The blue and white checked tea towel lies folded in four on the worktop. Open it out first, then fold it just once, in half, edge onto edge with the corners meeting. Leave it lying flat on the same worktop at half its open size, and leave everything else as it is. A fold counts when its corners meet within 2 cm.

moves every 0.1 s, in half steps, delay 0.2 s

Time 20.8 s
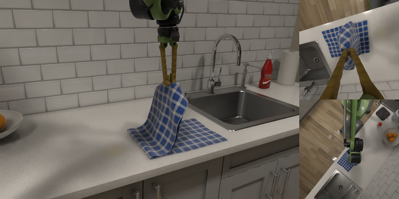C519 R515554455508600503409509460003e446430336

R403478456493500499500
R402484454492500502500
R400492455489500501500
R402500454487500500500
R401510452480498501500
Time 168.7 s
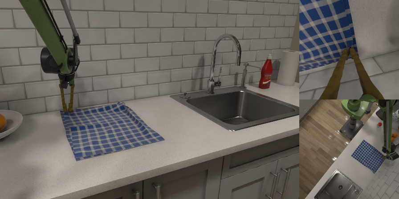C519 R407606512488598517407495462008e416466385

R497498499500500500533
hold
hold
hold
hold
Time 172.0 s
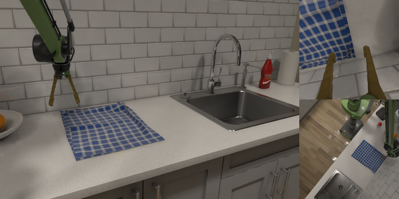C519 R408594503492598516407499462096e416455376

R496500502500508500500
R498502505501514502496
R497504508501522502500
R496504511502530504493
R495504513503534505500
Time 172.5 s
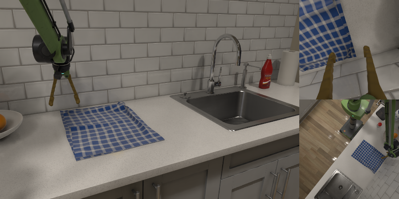C519 R408595504493598517404498472096e416456377

R495506513503538505495
R495506513503538505500
R495506513503536505497
R495506513503536505500
R495506513503538505497
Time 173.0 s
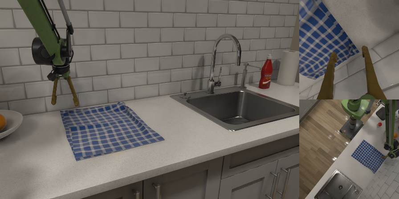C519 R407597508494598521400493506083e415458378

R495506513503538505500
R497506512503538505497
R498506514503536505500
R495504513503536505497
R495504513502538504500
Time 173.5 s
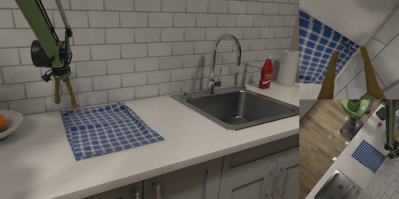C519 R407599512497597524409487540077e414460380

R495506513502538504497
R495506513503536505500
R497506512503532505500
R497504508502526504500
R496502506501518502500
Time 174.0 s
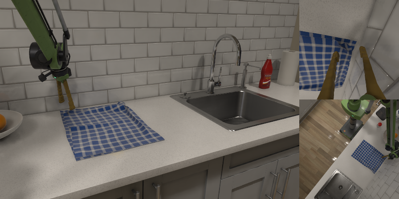C519 R406601516501596526428482568071e412463382

hold
hold
hold
R499500498501492497495
R499500498500482496488
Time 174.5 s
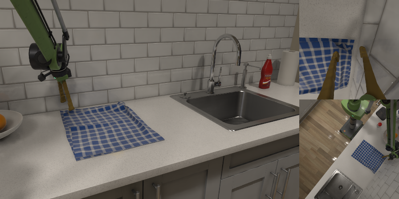C519 R406601517502596527434481573071e412464383

R500500496497468493500
R501502493495456489480
R502504495497450488500
R502504495496448487486
R502504495494448487500
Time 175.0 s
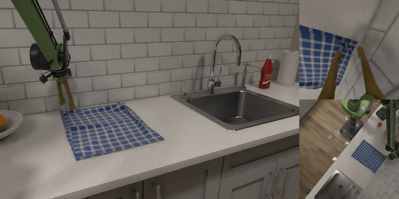C519 R406602516501597525413489548050e412464383

R500504496494450487492
R500506496496458491500
R500508496497470493500
R500518496500484496500
R499524498
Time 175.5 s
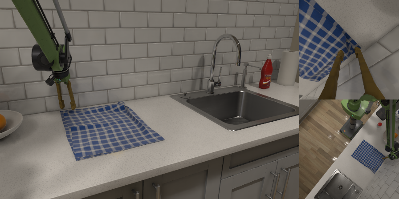C519 R407604515501598521400500508038e413465384

R499518498
hold
hold
hold
R497498499500500500490
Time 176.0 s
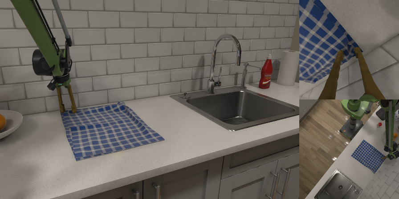C519 R407608515501598522400500507038e412467386

R498498496500500500481
R497498499
R498498501499500498473
hold
R498498496500500500478
hold
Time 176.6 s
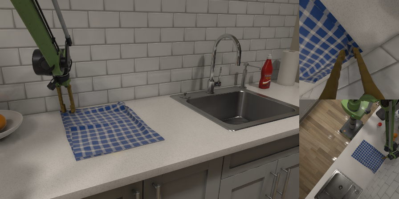C519 R407608515502598521400500507017e412467386

R498498501
hold
R497500499
hold
R497498499
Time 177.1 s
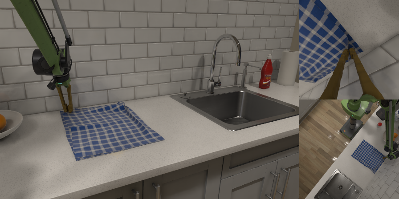C519 R407607515501598521400500507001e412467386

hold
hold
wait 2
R500484500
R500470500
R501462497
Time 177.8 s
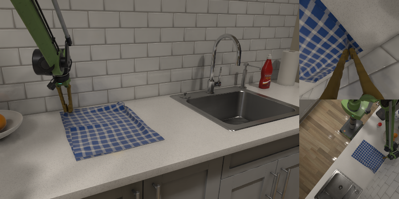C519 R407606515501598521400500507001e412466385

R501462497
R502462499
R500466500
R499480498
R499492498
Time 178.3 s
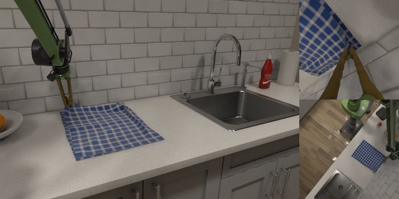C519 R408596515501598521400500507001e413462381

hold
hold
R497498499
hold
hold
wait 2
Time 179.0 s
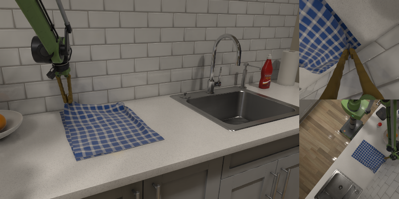C519 R408596515501598521400500507001e413461381

hold
hold
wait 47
R497500499501500506500
R496502500500498513500
R496504500501498521500
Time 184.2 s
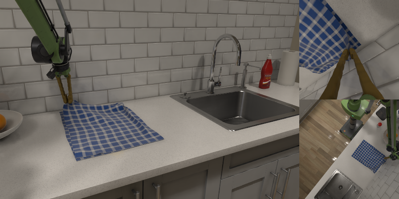C519 R408596515500598522400498507001e414461381

R492508502500496529500
R491508500501496535500
R494506501502496537500
R493504499502496532500
R493504499501496526500
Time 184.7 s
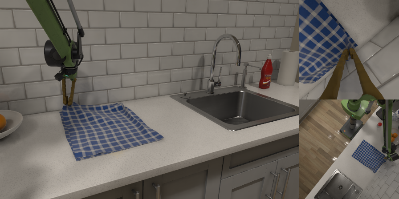C519 R407598515474594523404472504001e421463383

R497512499501498515500
R502520499500500509500
R504524498
R504522500500500500500
R504512498
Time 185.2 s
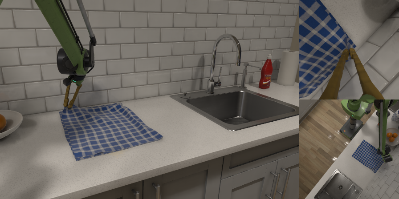C519 R407602515461589523409460503001e425466385

R499504498499500498540
hold
hold
R500496500
hold
